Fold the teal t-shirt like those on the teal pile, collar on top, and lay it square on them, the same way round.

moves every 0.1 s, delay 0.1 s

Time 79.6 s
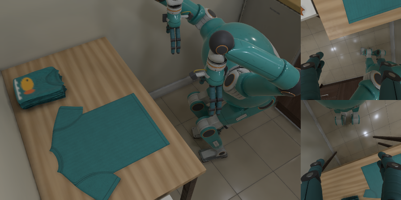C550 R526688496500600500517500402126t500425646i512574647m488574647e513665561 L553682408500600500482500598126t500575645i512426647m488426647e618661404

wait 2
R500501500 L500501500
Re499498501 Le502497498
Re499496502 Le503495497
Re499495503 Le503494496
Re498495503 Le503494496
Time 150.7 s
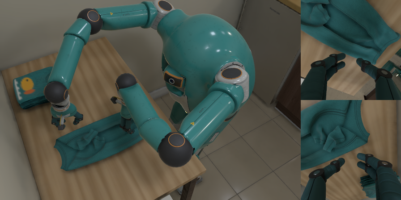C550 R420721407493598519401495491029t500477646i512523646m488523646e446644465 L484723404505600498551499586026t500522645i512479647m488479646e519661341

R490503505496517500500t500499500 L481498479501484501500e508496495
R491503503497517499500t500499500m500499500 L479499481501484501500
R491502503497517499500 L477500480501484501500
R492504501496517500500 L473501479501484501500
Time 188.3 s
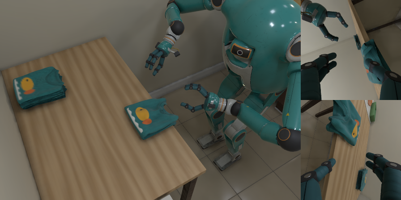C550 R504722485449550430471413459074t500454646i512545647m488545647e537709599 L543734450402493521486594469070t500544646i512457647m488457647e626703376

L515518474517484496500e518517505
L514516479514486497500e514514505
L512512484510489498500e511510504
L509509489507492499500e508507503
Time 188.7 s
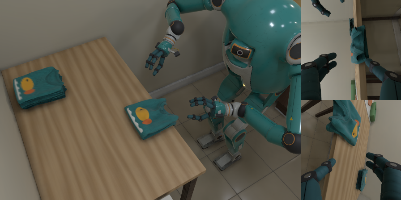C550 R504722485449550430471413459074t500454646i512545647m488545647e537709599 L549742437400498495498600493070t500544646i512457647m488457647e633710378

L505505494504495499500
L502502498
hold
L500500500
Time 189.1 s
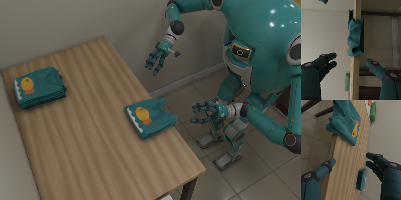C550 R504722485449550430471413459074t500454646i512545647m488545647e537709599 L552745434401500487500600500070t500544646i512457647m488457647e636712379

hold
R501500500t500498500i500503500m500502500 Lt500501500i500498500m500499500
R505503500498500502500 L499500500
R509508500495501503500t500496500i500504500m500504500 L498501500t500503500i500497500m500497500
R514512500493501505500t500496500i500504500m500504500 L496501501t500503500m500497500
R517515499492501506500 L496501501t500503500i500497500m500497500
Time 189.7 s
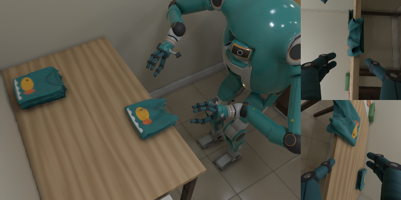C550 R505723485448547429473412461077t500452646i512547647m488546647e541713600 L552745434401500487500600500071t500545646i512456647m488457647e636712379

R518518497490501507500t500495500i500505499m500505499 L495502501t500504500i500496500m500496500
R518520495489501509500t500497500i500503499m500503499 L495503500
R518521493488501509500t500495500i500505500m500506500 L494503500t500505500i500495500m500494500
R516520492488502509500t500498500i500502500m500502500 L494502501t500503500i500497500m500497500
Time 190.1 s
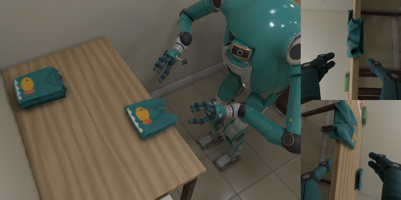C550 R514731483443530424483405476088t500447646i512552647m488552647e560727600 L550746434401500487500600500080t500549646i512452647m488452647e634713380

R515521490490502508500t500495500i500505500m500505500 L494503501t500506500i500494500m500494500
R514520488493501506500t500498500i500502500m500502500 L494503501t500502500i500498500m500498500
R512519486495500504500t500495500i500505500m500505500 L494503501t500506500i500494500m500494500
R510518485495500503500t500498500i500502500m500502500 L495502501t500502500i500498500m500498500
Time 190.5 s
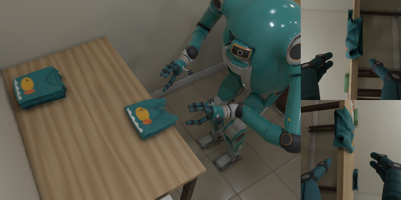C550 R520739479439512422493401491096t500443646i512556647m488556647e585739593 L547747434401500487500600500090t500554646i512447647m488447647e633714381

R508517485495500503500t500496500i500504500m500504500 L495502500t500506500i500494500m500494500
R506514486496501503500i500502500 L496502500t500502500i500498500m500498500
R504511488497501502500t500497500i500503500m500503500 L497502501t500505500i500495500m500495500
R503508490498500502500 L497501501i500496500
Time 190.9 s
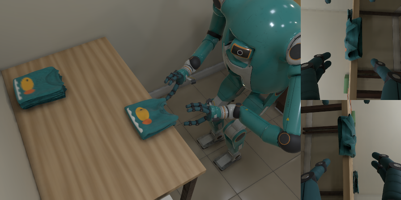C550 R524746472438503422498400498103t500439646i512560647m488559647e600745582 L545748435401500487500600500099t500559646i512443647m488443647e631715382

R502506494
R501503498499500500500
hold
hold
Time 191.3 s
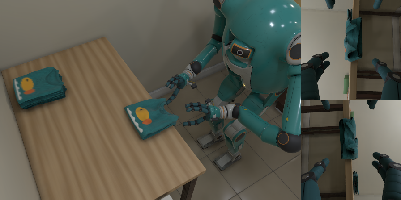C550 R525749469438500422500400500106t500438646i512561647m488561647e604746576 L544748435401500487500600500105t500561646i512439647m488440647e631715382

R495499495 L494500498500501500500
R491498489500499500500t500502500 L488499497e492495498
R490498487501498500500t500501500i500499500 L485499497500502500500e490495498
R490498488501498500500 L485499498501502500500e491495499
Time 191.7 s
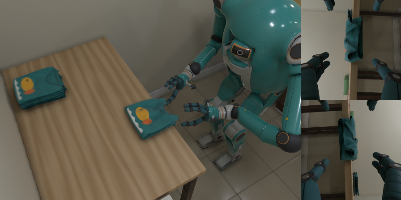C550 R523748467438500421500400500106t500438646i512561647m488561647e601747575 L542748434401500488500600500105t500562646i512439647m488440647e629714382

R491498489500498500500 L486499497501502500500
R491498489500498500500i500501500 L487498496500502500500t500499500
R490499489500498500500t500504500i500498500m500498500 L487499496500502500500i500501500
R489498490t500501500i500499500m500499500 L486498496i500499500
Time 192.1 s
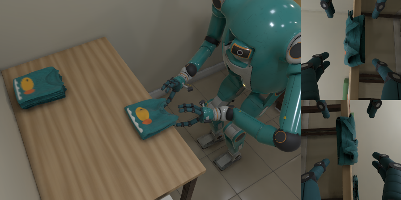C550 R519747462441500420500400500105t500438646i512560647m488561647e592748573 L535748433400500491500600501105t500562646i512439647m488440647e626712381

R489499490500499500500t500504500i500497500m500498500 L485498496t500496500i500502500m500502500
R488498490t500499500i500501500m500501500 L485498495t500499500i500501500m500501500
R488498490i500500499m500500499 L485499495t500497500i500503500m500502500e490495500
R488498490i500500499m500501500 L485499494t500501500i500501500m500501500
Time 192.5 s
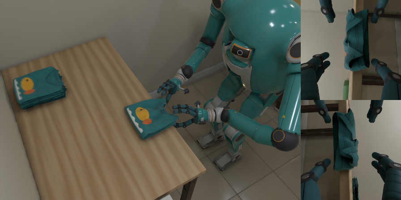C550 R514747457442500419500400500101t500441646i512559647m488560647e585748570 L529747431400500492500600501101t500559646i512440647m488441647e623711382

R488499491t500503500i500497500m500497500 L485498494t500498500i500502500m500502500
R489498492t500501500i500499500m500499500 L487498495t500502500i500499500m500499500
R491498493m500498500 L490498496t500497500i500503500m500503500
R494499495t500499500i500499500m500500499 L493498497t500501500i500499500m500499500
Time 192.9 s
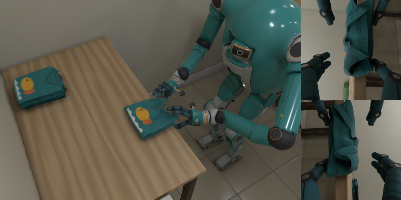C550 R509746453442500419500400500099t500442646i512558646m488559647e579748566 L522746429400500492500600501100t500558646i512441647m488442647e620709382

R498499498t500503500i500496500m500497500 L498499499t500496500i500503500m500503500
R501499501t500502500i500497500 L502499501t500498500i500503500
R504499503t500503500i500497501m500497501 L505499502t500496500m500504500
R506499503t500508501i500494501m500493501 L506499503t500499500
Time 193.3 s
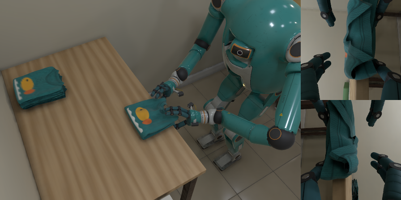C550 R507745452442500419500400500096t500443646i512555646m488557646e578748565 L521746428400500492500600501096t500556646i512443647m488443647e619709382

R506499503t500499500i500499500m500499500 L506500504t500499500i500502500
R506499503t500503500i500496500m500496500 L506500504t500494500i500506500m500505500
R506500504t500499499i500499499 L506500504t500497500i500504500m500504500e500499499
R506500504i500499500m500499500 L506500503t500497500i500505500m500505500
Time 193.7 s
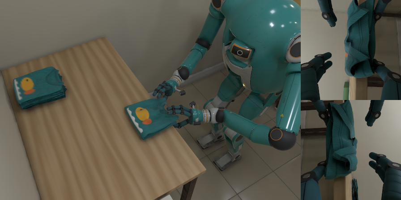C550 R510745454442500419500400500090t500445646i512552647m488553647e580748567 L524745430400500492500600501091t500554646i512446647m488446647e621710382

R506500503t500506500i500495500m500495500 L505500503t500499500i500504500m500504500
R505500502t500505500i500495500m500496500 L505500503t500498500i500505500m500505500
R504499502i500495500m500496500 L504499502t500498500i500505500m500505500
R503498502t500506500i500495500m500496500 L503498501t500493500i500505500m500505500
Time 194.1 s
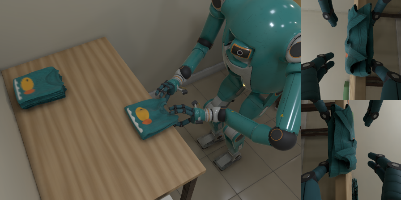C550 R512745455442500419500400500081t500450646i512548647m488549647e582749568 L526745431400500492500600501082t500551646i512452647m488452647e621710381

R502498501t500507500i500495500m500496500 L502498501t500496500i500505500m500505500
R501498501t500502500i500495500m500496500 L501498501t500497500i500505500m500504500
Rt500501500m500496500e497499503 Lt500498500i500503500m500503500
Rt500501500m500496500 Lt500497500
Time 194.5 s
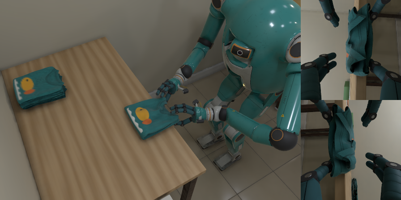C550 R513744456442500419500400500071t500456646i512543647m488545647e582748569 L527745432400500492500600501072t500546646i512457647m488457647e622710381

R500500500t500499500m500500499 Lt500497500
Rt500504500i500496500m500497500 Lt500496500i500504500m500504500
Rt500503500i500497500m500497500 L501500500t500495500
R500499500t500505500i500497500m500495500
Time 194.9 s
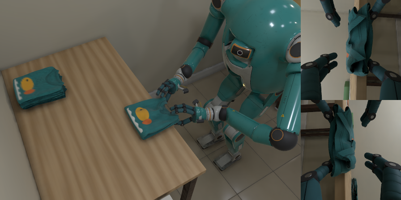C550 R513744456442500419500400500067t500457646i512540647m488542647e582748570 L527745432400500492500600501065t500543646i512460647m488460647e622710381

Rt500502500i500498500m500498500 L500499500t500496500i500503500m500503500
Rt500508499i500493499m500494499 Lt500498500i500501500m500501500
Rt500502500i500498500m500498500
Rt500507499i500495500m500494500 Lt500497500i500503500m500503500
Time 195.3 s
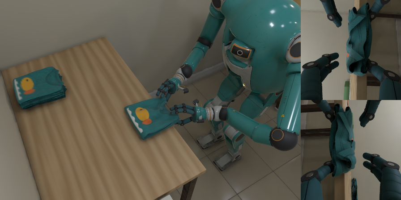C550 R513744456442500419500400500057t500462645i512535646m488537646e582748570 L527744432400500492500600501059t500539646i512463647m488463647e622709381

Rt500502500i500499500m500499500 Lt500496499
Rt500507499i500495499m500495499 Lt500497500
Rt500499500i500501500m500500501 Lt500495499i500504499m500504499
Rt500502500i500498500m500497500 Lt500497500i500504500m500504500
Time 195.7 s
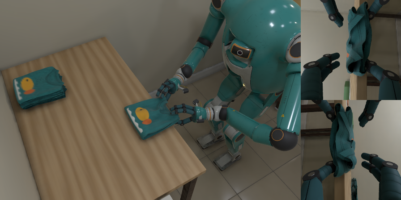C550 R513744456442500419500400500048t500467645i512532646m488533646e582748570 L527744432400500492500600501053t500536645i512465647m488465647e622709381

Rt500503500i500498500 Lt500496500i500503500m500503500
R500499500t500501501i500499501m500498500 L500499500t500499500
Rt500505500i500496500m500496500 Lt500495499i500504499m500504499
Rt500499500i500500501m500500501 Lt500501500i500501500m500501500
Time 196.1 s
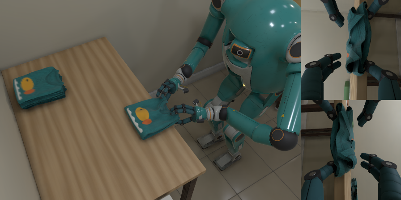C550 R513744456442500419500400500046t500468645i512531646m488531646e582748570 L527744432400500492500600501046t500532645i512469647m488469647e622709381

Rt500502500i500497500m500497500 Lt500498500i500503500m500503500
Rt500503500i500497500 Lt500498500
Rt500502500i500498500 Lt500498500
Rt500505499i500496499m500496499 Lt500496500i500503500m500503500
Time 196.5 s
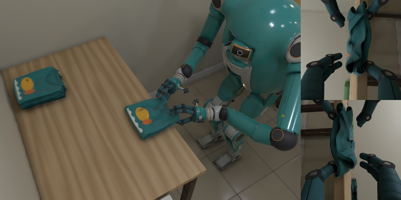C550 R513744456442500419500400500040t500471645i512528647m488529647e581748570 L527744432400500492500600501041t500530645i512472646m488471646e622709381

Rt500502500i500497500m500497500 Lt500498500
Rt500503500m500498500 Lt500498500
Rt500500501m500499500 Lt500493499i500506499m500506499
Rt500504499i500497499m500497499 Lt500498500i500501500m500501500
Rt500500501i500499500m500499500 Lt500493499i500506499m500506499
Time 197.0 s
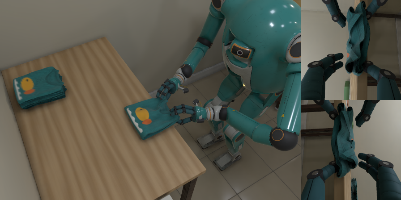C550 R513744456442500419500400500034t500474645i512525647m488526646e582748570 L527744432400500492500600501034t500526645i512475646m488475646e622709381

Rt500499500 Lt500502501i500498501m500499501
Ri500501501 Lt500503501
Rt500499500i500501500 Lt500504501i500497501m500497501
hold
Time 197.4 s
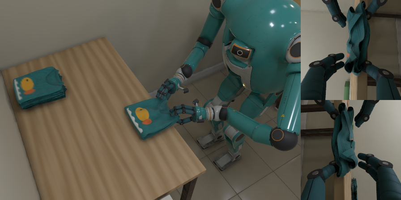C550 R513744456442500419500400500034t500474645i512525647m488525646e582748570 L527744432400500492500600501032t500525645i512476647m488476647e622709381

hold
R500501500t500504500i500497500m500497500 L500501500t500497500i500503500m500503500
Rt500504499m500498500 L500502500t500496499i500503499m500503499
R500502500t500503500m500498500 Lt500497500i500503500m500503500
R500502500t500505500i500495500m500496500 L500502500t500495500i500505500m500505500
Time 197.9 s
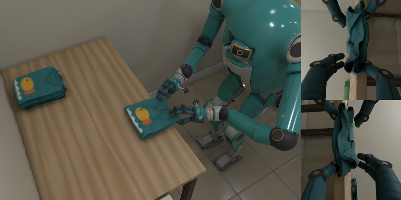C550 R513744456442500419500400500030t500476645i512523647m488524646e582748570 L527744432400500492500600501030t500524645i512477647m488477647e622710381

R500502500i500495500 L500502500
R500502500t500508500i500492500m500492500 L500502500t500492500i500508500m500508500
R500502500t500505500i500495500m500490500 L500502500t500495500i500505500m500505500
R500502500t500505500i500495500m500496500 Lt500495500i500505500m500505500
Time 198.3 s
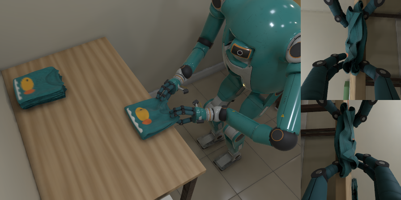C550 R513745456442500419500400500018t500482645i512517647m488518646e582748569 L527745432400500492500600500017t500517645i512483647m488483647e622710381

R500502500t500505500i500495500m500495500 L500502501t500495500i500505500m500505500
Rt500505500i500495500m500495500 Li500505500m500505500
Rt500505500i500495500 Lt500495500i500505500m500505500
Rt500506500i500494500m500495500 Lt500495500i500505500m500505500
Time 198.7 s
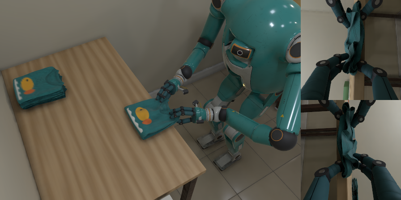C550 R513746456442500419500400500008t500487646i512512647m488513647e583748569 L527746432400500492500600501007t500512646i512488647m488488647e622711382

Rt500506500i500494500m500494500 Lt500495500i500506500m500506500
Rt500502499i500493499m500493499 Lt500494499i500506499m500506499
Ri500492499m500492499 Lt500498499i500507499m500507499
Ri500491498m500491498 Li500508499m500508499
